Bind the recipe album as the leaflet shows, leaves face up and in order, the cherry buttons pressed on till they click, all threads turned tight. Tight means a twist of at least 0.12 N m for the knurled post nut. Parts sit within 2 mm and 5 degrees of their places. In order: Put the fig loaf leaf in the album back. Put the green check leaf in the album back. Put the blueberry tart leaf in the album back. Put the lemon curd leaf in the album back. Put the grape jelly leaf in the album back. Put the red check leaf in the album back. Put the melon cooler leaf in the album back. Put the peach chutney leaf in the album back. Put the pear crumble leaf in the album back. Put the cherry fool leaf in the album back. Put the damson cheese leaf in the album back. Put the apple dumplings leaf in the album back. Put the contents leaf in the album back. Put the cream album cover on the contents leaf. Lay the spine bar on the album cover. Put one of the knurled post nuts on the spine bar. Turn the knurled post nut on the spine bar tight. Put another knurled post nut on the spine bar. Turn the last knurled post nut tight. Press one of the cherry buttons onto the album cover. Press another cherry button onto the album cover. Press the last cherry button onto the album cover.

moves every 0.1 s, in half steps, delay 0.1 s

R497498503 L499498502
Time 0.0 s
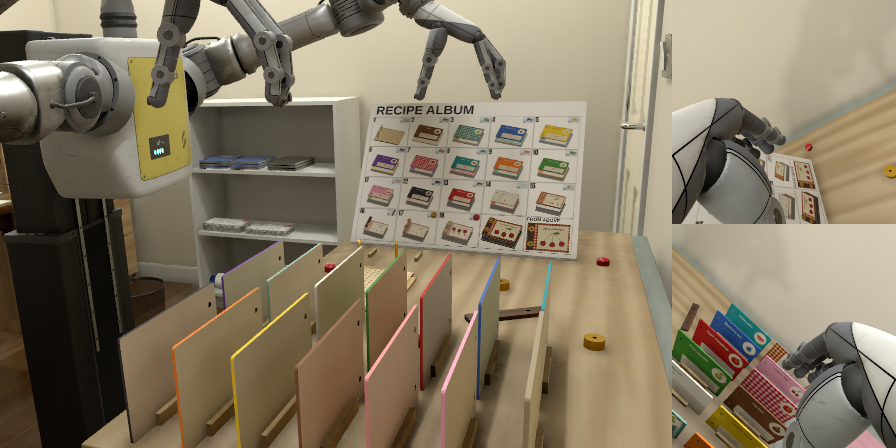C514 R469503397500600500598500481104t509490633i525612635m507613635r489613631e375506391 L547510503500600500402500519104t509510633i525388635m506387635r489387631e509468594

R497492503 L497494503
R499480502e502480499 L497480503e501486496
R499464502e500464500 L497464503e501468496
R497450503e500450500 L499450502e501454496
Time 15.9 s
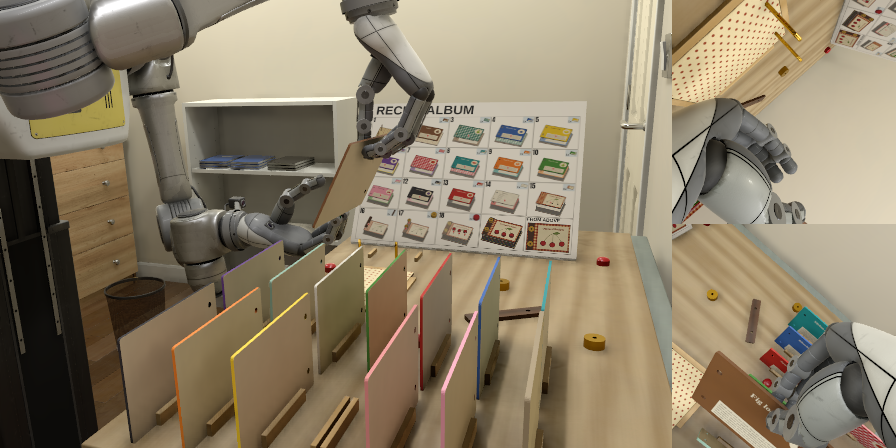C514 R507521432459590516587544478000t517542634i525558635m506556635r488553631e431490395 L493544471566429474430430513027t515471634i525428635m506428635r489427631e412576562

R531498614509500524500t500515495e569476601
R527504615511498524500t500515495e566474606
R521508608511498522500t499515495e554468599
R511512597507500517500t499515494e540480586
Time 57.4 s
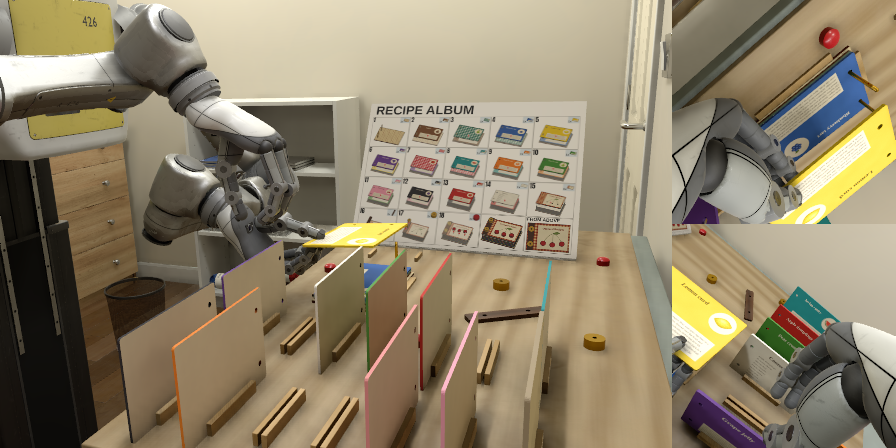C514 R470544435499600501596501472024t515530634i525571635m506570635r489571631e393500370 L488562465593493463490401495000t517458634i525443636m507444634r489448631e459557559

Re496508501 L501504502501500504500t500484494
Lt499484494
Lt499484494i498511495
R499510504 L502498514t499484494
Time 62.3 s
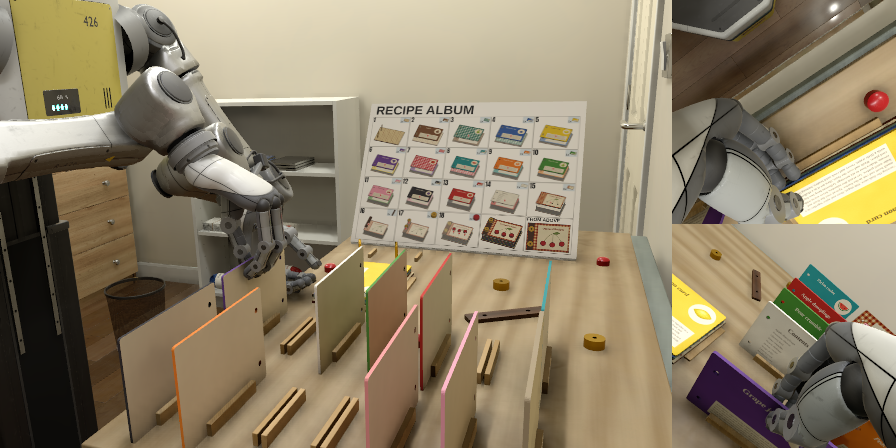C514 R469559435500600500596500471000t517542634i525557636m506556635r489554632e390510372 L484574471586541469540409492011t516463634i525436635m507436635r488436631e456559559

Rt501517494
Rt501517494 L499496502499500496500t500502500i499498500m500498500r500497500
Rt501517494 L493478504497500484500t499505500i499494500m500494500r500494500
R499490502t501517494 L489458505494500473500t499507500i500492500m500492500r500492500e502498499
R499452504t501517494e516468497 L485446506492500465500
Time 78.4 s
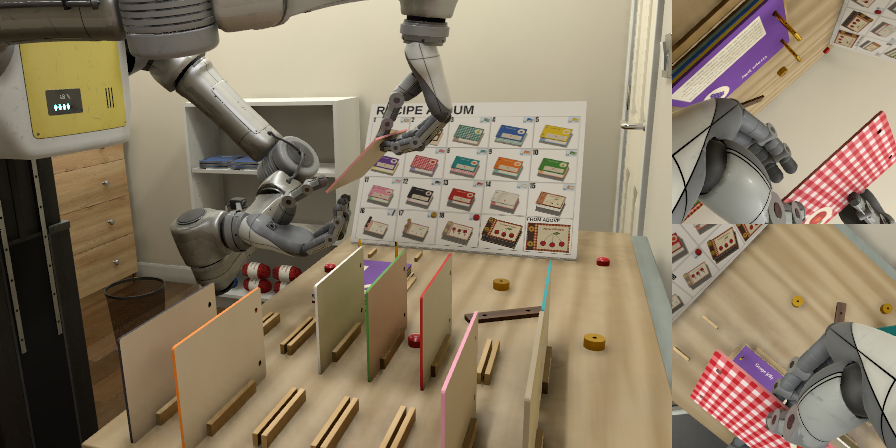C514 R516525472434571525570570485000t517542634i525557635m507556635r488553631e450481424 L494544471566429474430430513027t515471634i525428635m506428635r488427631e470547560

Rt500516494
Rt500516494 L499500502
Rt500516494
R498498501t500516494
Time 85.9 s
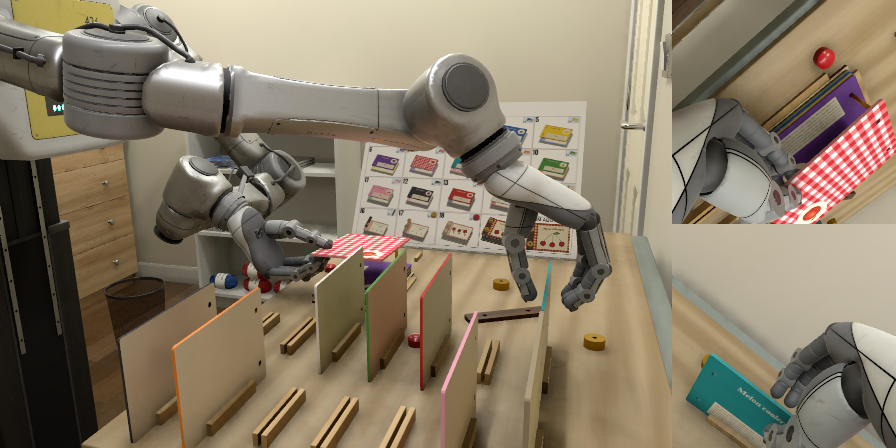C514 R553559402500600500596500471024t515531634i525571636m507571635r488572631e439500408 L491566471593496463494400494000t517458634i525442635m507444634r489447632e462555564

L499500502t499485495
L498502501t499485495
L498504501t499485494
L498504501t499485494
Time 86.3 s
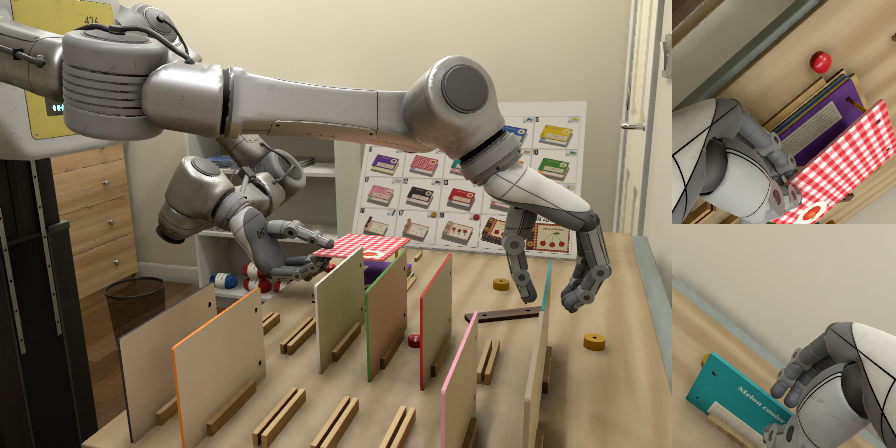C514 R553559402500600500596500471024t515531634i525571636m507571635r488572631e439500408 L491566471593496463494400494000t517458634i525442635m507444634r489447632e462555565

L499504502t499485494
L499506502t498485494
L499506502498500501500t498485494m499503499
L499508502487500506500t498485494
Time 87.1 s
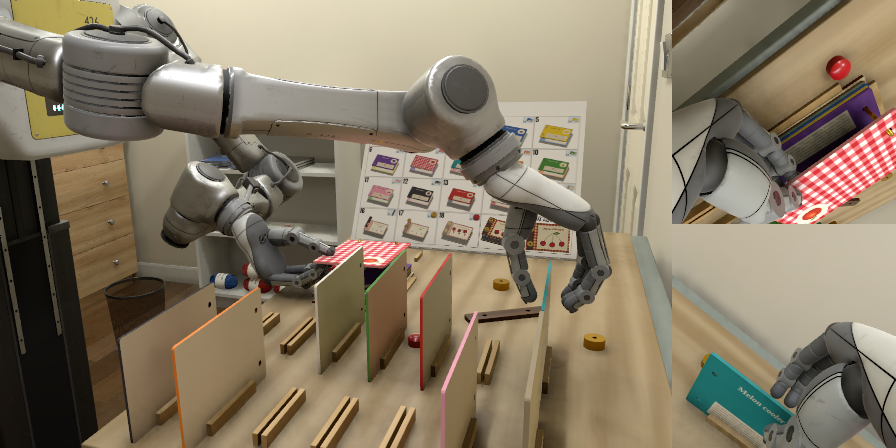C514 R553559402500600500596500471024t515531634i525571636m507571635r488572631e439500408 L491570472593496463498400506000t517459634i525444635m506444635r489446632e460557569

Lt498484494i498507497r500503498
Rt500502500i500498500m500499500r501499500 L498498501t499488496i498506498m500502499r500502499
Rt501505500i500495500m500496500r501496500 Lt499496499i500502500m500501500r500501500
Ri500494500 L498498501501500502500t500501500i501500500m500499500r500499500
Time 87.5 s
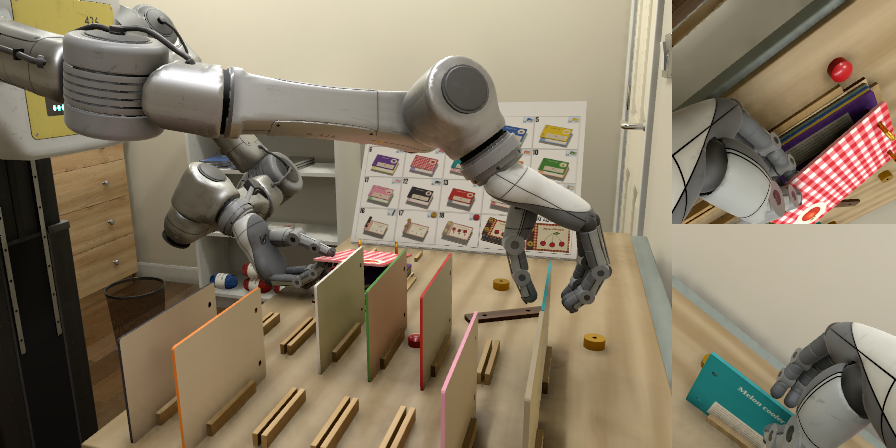C514 R553559402500600500596500471024t515531634i525571636m507571635r488572631e439500408 L491570472593496464499400507000t517458634i525443635m506444635r489447632e460557570

Rt501504500i500494500m500496500r500496500 L496500501506500515500
Rt500503500i500494499m500496500r500496500 L496500501512500528500t500501500i500499500m500499500r500499500
Rt500503501i500494500m500496501r500496500 L494500500514500535500i500499500m500499500r500499500
Rt500503500i500495500m500496500r500496500 L494500500515500537500t500502500i500497500m500497500r500497500
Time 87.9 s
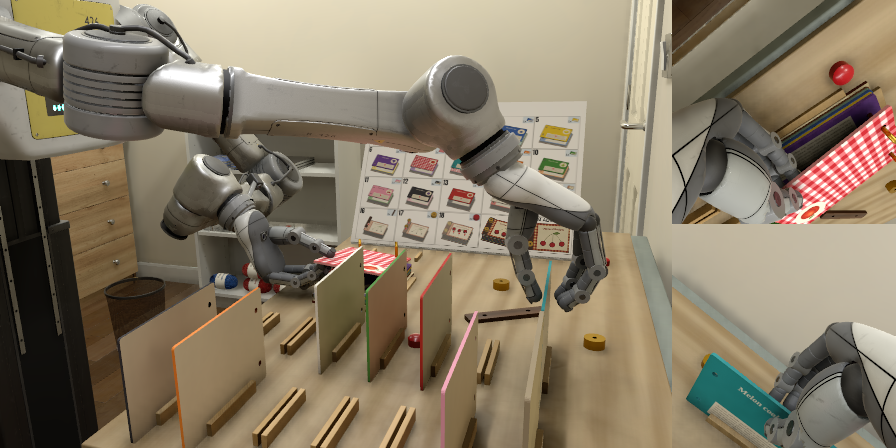C514 R553559402500600500596500471013t516536634i525564636m507566635r489567631e439500408 L491570472593503464505400504002t517461634i526442636m506443635r489446632e461556569

Rt501504500i500495500m500495500r500496500 L491502498515500537500t499504500i500496500m500496500r500495500
Rt501505500i500495500m500494500r500496500 L489502499514500535500t500503500
Rr500496500 L487498498510498526500t500501500i500498500r500499500
Rt500501500i500498500m499500500r500495500 L487496499504498515500t500499500
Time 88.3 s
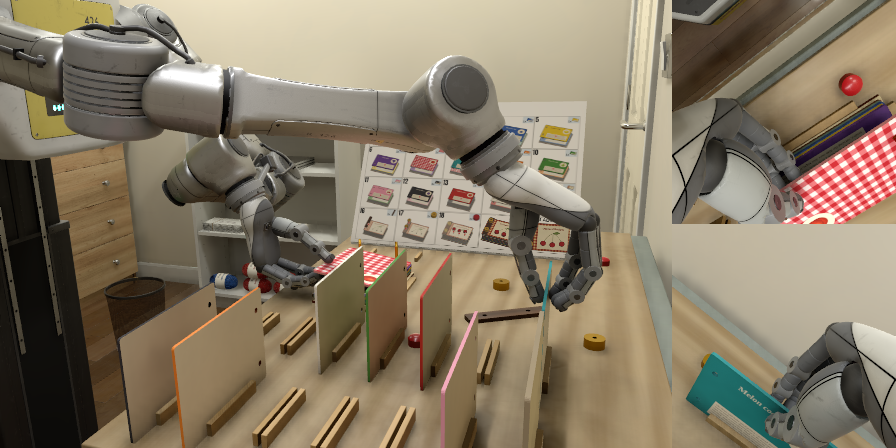C514 R553559402500600500596500471004t517539634i525558636m507560635r489562631e439500408 L489572472588531465530405493008t516463634i526438636m506440635r489442632e462555564

Rt501507497i499495498m499500499r500493500 L487498499
Rt501514495i498491496m500498498r500494500 L487498499
Rt502518493i497490495m500496498 L487498499
Rt502517494r500497499 L487498499i500498500m500498500r500499500
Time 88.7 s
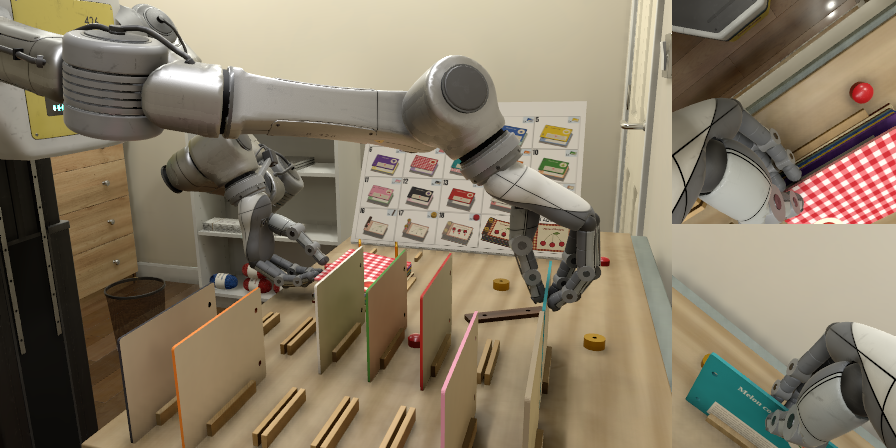C514 R553559402500600500596500471000t517541634i525557636m506557635r489555632e439500408 L487573471585541467540409490009t516463634i526437636m506439635r489441632e461556561

Rt502517494i498489496m500497499 L485498500r500496499
Rt501516494r500496498 L485498500i499499500m500498501r500494499
Rt501516494
Rt501516494i497489495 Lm500499500
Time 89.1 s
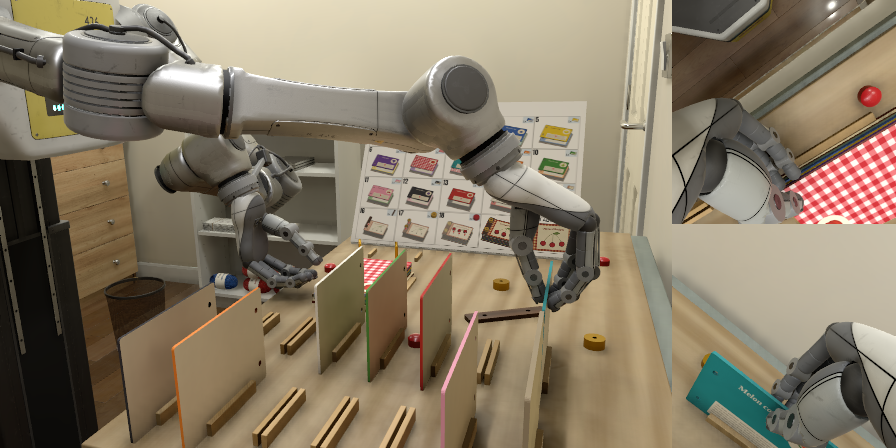C514 R553559402500600500596500471000t517542634i526557636m507556634r489554632e439500408 L484572471585540467540409491011t516463634i526436636m506437635r489438631e460556561

Rt501517494r500497499
Rt501517494
Rt501517494
R495476504t501517494i497489496 L497488503500500494500t500503500i500497500m501497500r500497500
R495432506t501517494 L491470505496500480500t499506500i500494500m501494500r500494500
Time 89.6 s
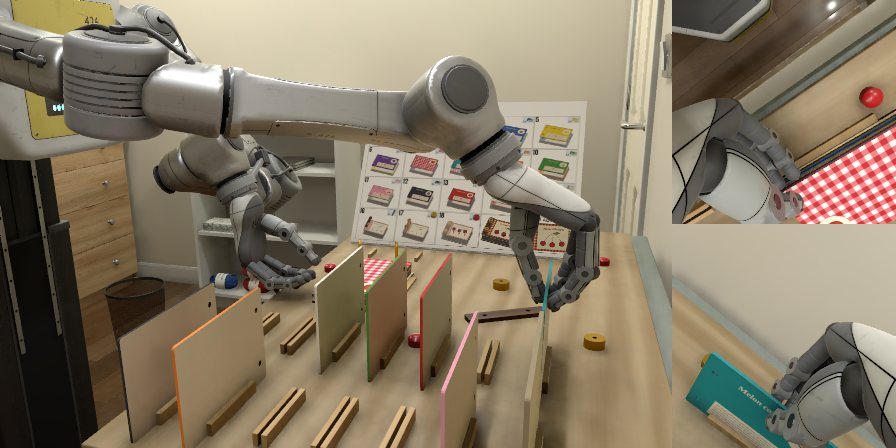C514 R553559402500600500596500471000t517542634i525556636m507556634r489554632e439500408 L484572471585540467539409491011t516463634i525436636m506436635r489435631e460556561

R496392507t501516494r500496498 L487454504493500469500t499507500i500493500m500492500r500493500
R497376511t501516494 L485448504491498463500i500495500r500495500
R492382523501500504500t501516494e511436501 L487450506491498461500
R485394542505500511500t501516494r500498499e513434511 L493456506491498461500
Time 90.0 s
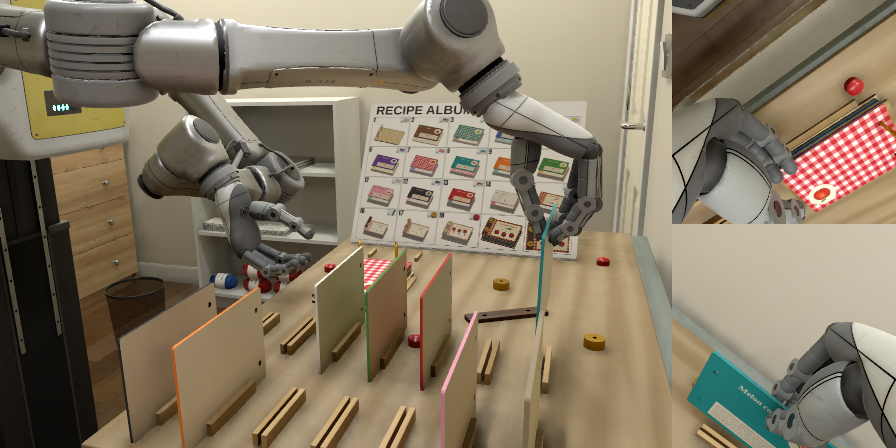C514 R553541403500600500596500471000t517542634i525557636m507556634r489554631e439492404 L482564471591523466522403494025t515470634i525429636m506428635r488428631e462555560

R473416564507500519500t501516494 L501464504493500462500t500501500
R460446586512498526500t501516494 L509472502493498462500
R452474599513498532500t501516494 L515478500493498462500
R449488604514498533500t501516494 L518484499491500463500
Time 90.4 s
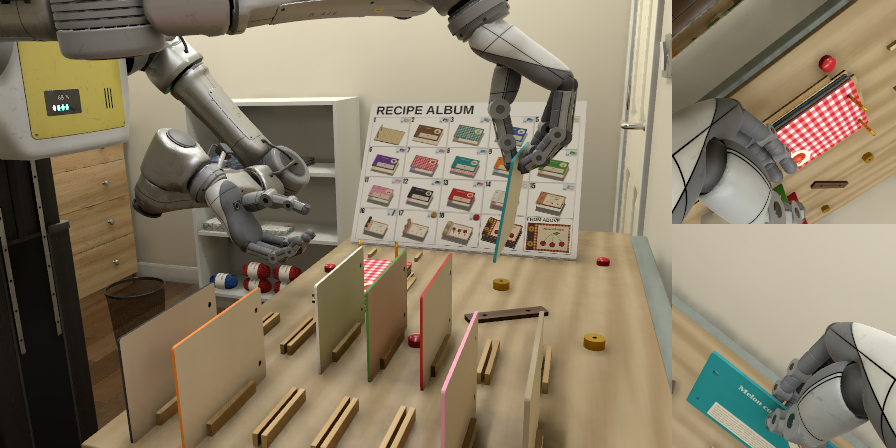C514 R548524415490599505595511471000t517542634i525557636m507556634r489554631e440481405 L483555472594496466496400500027t515471634i525428636m506428635r488428631e465552559

R447494605514498535500t501516494 L518486497491500463500
R448496607514498535500t501516494 L518486499493500462500
R447498605514498535500t501516494e527488550 L518486499493500462500e509492504
R447498605514496535500t501516494e526490553 L520484498491500463500e498502509
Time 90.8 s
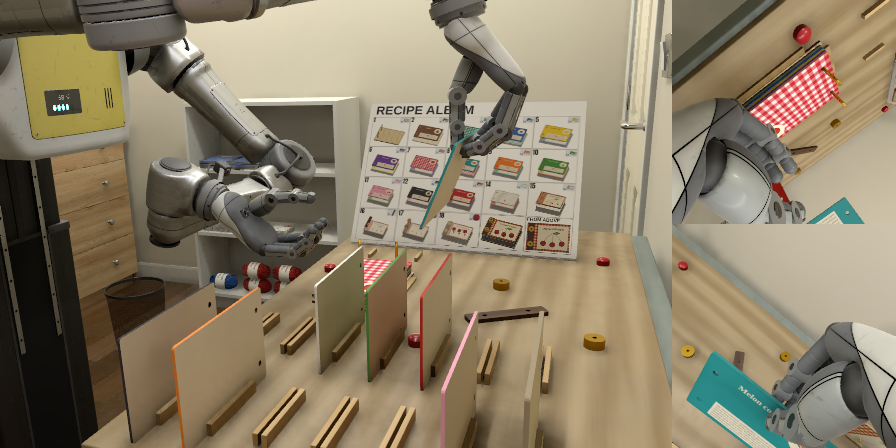C514 R535523438465592515589538475000t517542634i525557636m507556634r489554631e444478411 L487551471589467468466406505027t515471634i525428636m506428635r488428631e468549560

R447496605514498533500t501516494e526494555 L520484498491500463500e495504506
R446498607514498533500t500516494e527498557 L520484498493498462500
R446502603514498533500t500516494 L520486498493500462500
R448508592513498530500t500516494r500497499 L522484496493500462500
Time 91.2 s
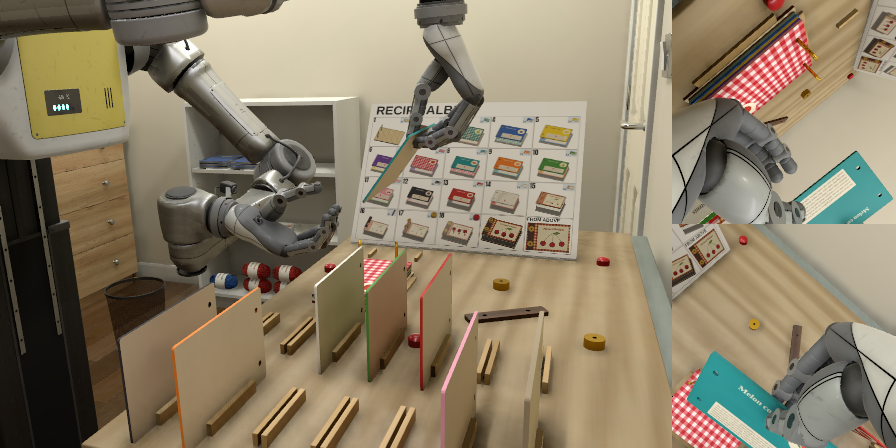C514 R526522457447582521580557480000t517542634i525557636m507556634r489554631e448477420 L491547471579445471446417509027t515471634i525428636m506428635r488427631e468549561

R448518573509498523500t500516494 L518486497494500471500
R451528547506500513500t500516494 L508492498497500484500
R461528524t500516494
R477518507t500516494
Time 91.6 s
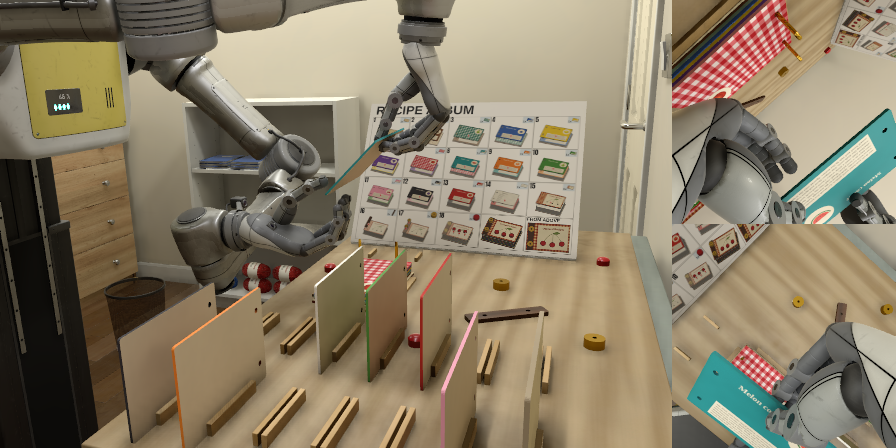C514 R515525472435572525571569485000t517542634i525557636m507556634r489554632e450480424 L494544470566430474430430513027t515471634i525428636m506428635r488427631e470547559

Rt500516494
Rt500516494r500497498
Rt500516494
Rt500516494
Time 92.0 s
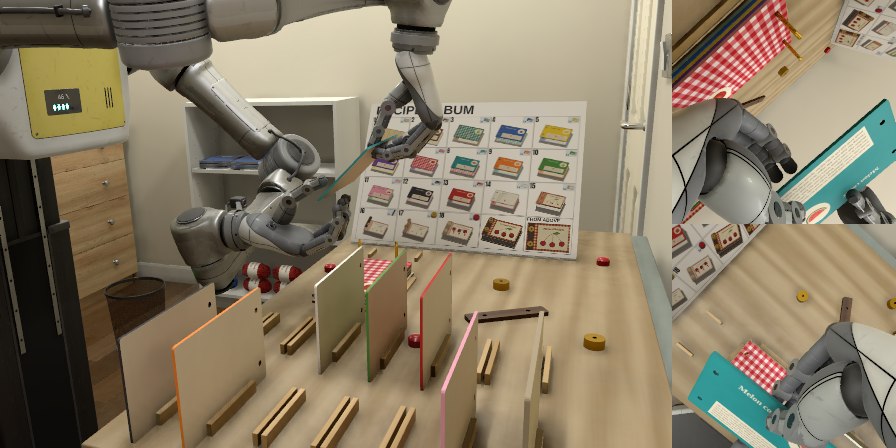C514 R513527473435571526570570485000t517542634i525557636m507556634r489553631e449482422 L494544470566430473430430512027t515471634i525428636m506428635r488427631e471546559

Rt500516494r500498499
R498498499t500516494 L496498499
Rt500516494
Rt500516494
Rt500516494
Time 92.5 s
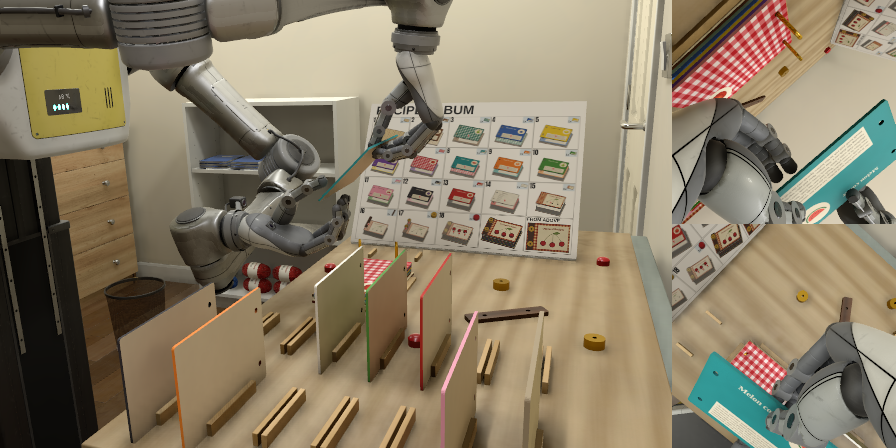C514 R513527473434571526570570485000t517542634i525557636m507556634r488554631e449482422 L494544470566430473430430512027t515471634i525428636m506428635r488427631e470547559

Rt499516494
Rt499516494 Lt500498500i500502500m500501500r500501500
Rt499516494 Lt501494500i500506500m500504500r500504500
Rt499516494 Lm500505500r500504500
Rt499516494 Lt501495500i500506500m500505500r500504500
Rt499516494 Lt501495500i500506500m500505500r500504500
Rt499516494 Lt501496500i500506500m500505500r500504500
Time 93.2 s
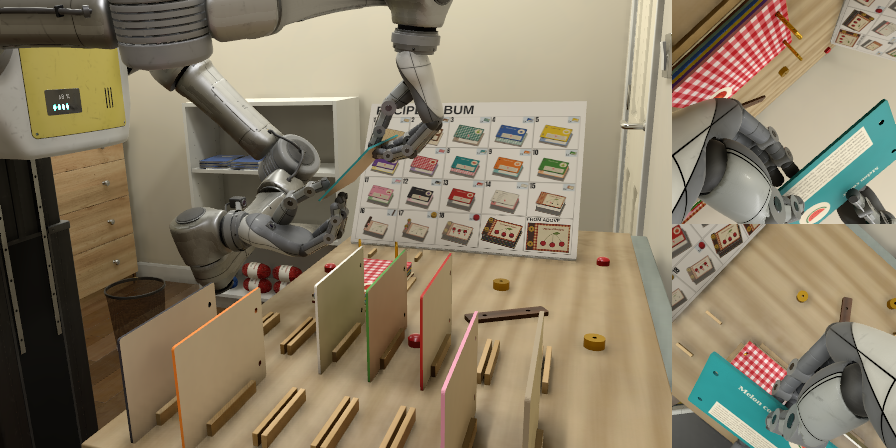C514 R513527473435571526570570485000t517542634i525557636m507556634r488554631e449482422 L494544470566430473430430512016t516465634i525434636m506432635r488432631e470547559

Rt499515494 Lt501496500i500506500m500505500r500504500
Rt499515494 Lt501496500i500506500m500505500r500504500
Rt499516494 Lt501496500i500506499m500505500r500504500
Rt499516494 Li500503499m500505500r500505500
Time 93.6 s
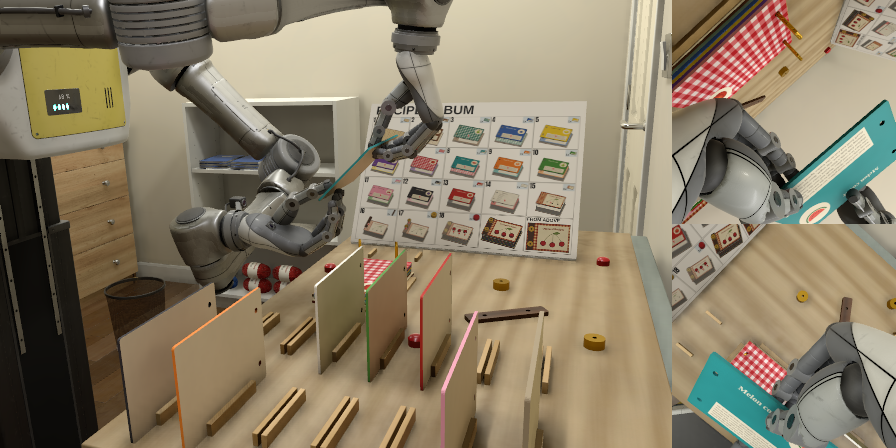C514 R513527473435571526570570485000t517542634i525556636m507556634r488554631e449482422 L494544470566430473430430512004t517460635i525441636m506439635r489437631e470547559

Rt499516494 Lt500500499m500505500r500505500
Rt499516495 Lt501493498i499505498m500500499r500506500
Rt499516495 Lt501487496i498509497m500501499r500507500
Rt499516494 Lt502481494i497512496m500502498
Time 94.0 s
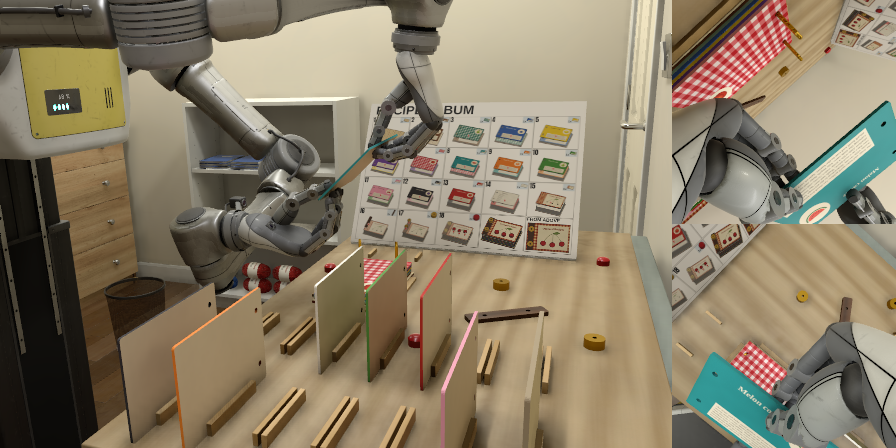C514 R513527473434571526570570485000t517542634i525556636m507556634r488554631e449482422 L494544470566430473430430512001t517460634i525443636m506444635r489443631e470547559

Rt499516494 Lt502483493
Rt499513495i498491496 Lt502483494i497513495r500504498
Rt499505499i499497499m500499500r500499500 Lt501483494
Rt500499500i500501500m500501500r500501500 Lt501483494
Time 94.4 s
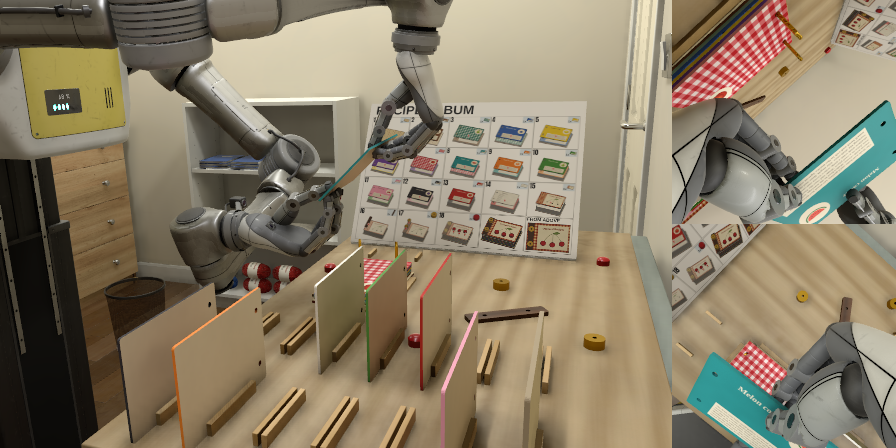C514 R513527473434571526570570485000t517542634i525556636m507556634r488554631e449482422 L494544470566430473430430512000t517458634i525443636m506444634r488446632e470547559

Lt501483494
R497496497i500501500m500501500r500501500 Lt501483494
R503482476499500496500t500499500m500501500r500501500 Lt501483494
R508466450495500491500t500498500i500502500m500503500r500503500 Lt501483494
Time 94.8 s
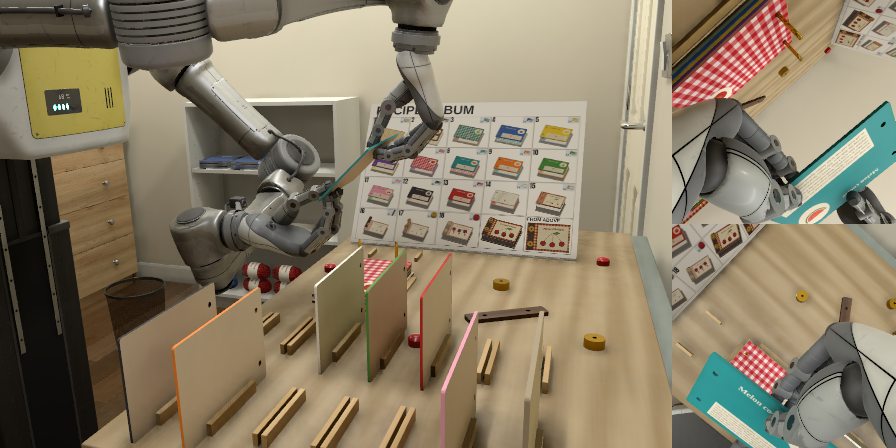C514 R513527472435571526570570485002t517540635i525558636m507557634r488555631e449482422 L494544470566430474430430512000t517458634i525443636m506444634r488447631e470547559

R489474426494500485500t499494499i500507499m500507500r500508500 L493506496503500512500t501482493r501502499
R459496414492500479500t499492500i500511500m500510501r500511500 L486514494507500525500t501482493
R437512406491500477500t499492500i500511500m500510501 L481520491511502532500t501483493
R433514405491502477500t499496500i500506500r500509500e420512388 L480520489512502534500t501483494
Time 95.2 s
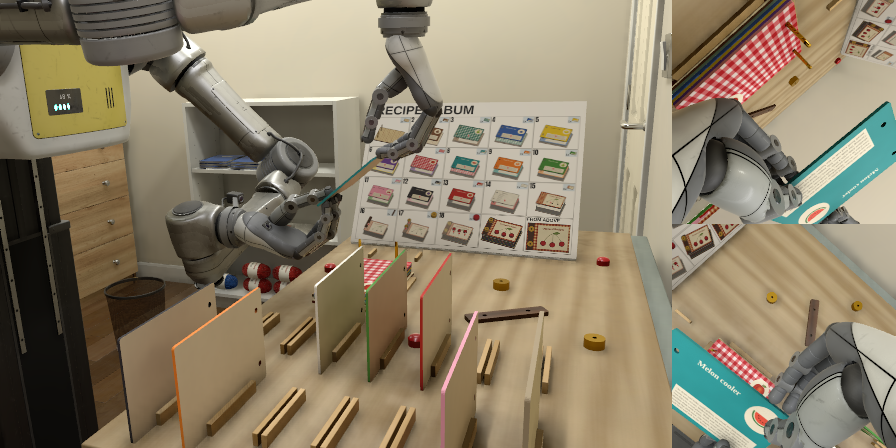C514 R510524457444580522578560482017t516533634i525567636m507566635r488565631e443481409 L493547469573438471438422510000t517458634i525443636m506444634r489446631e469548559

R436514408491502477500e420512402 L485520490510502535500t501483494
R438514410489500478500m500501500e411514409 L486520494510502535500t501483494
R438514410489500478500 L486520496510502535500t501483494
R437518410490500480500 L486522494512502534500t501483494
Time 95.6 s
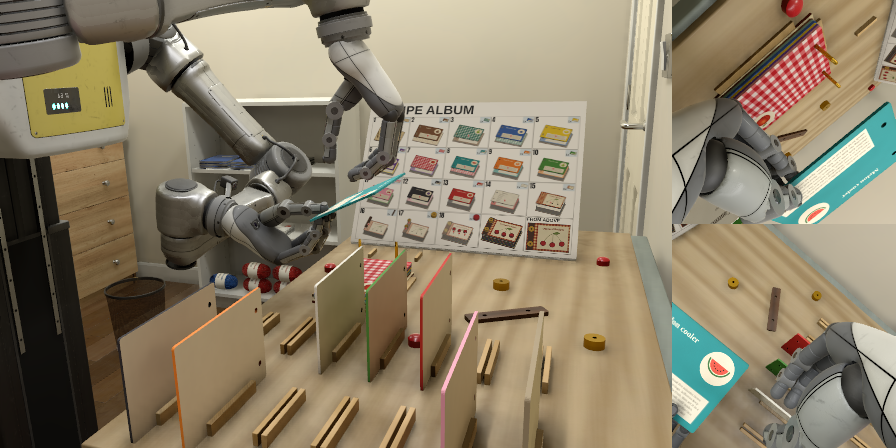C514 R498528438458589517587544478024t515531634i525571636m507570635r488572631e425484387 L490552467585461466459409504000t517458634i525443636m506444634r489446631e466550559

R437514410491502477500 L490522493510502535500t501483494
R437516410491502477500 L490532495510502535500t501483494
R437516410491500477500 L493542498509502531500t501483494
R437516410490500480500 L496546501510502528500t501483494
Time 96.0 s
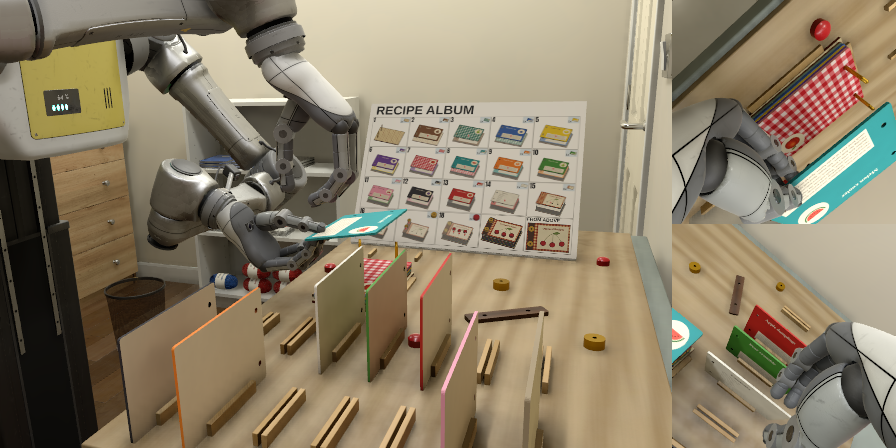C514 R486532418474596511593528474024t515530634i525571636m507570635r488572631e403487372 L488560465591485462483402497000t517458634i525443636m506444634r489446631e463553559

R439516411490502480500 L499532504506500519500t501483494
R439518411489502478500 Lt501483494
R439522411491500477500e376488475 L499500502t501483494
R440530415491500477500e383484484 Lt501483494
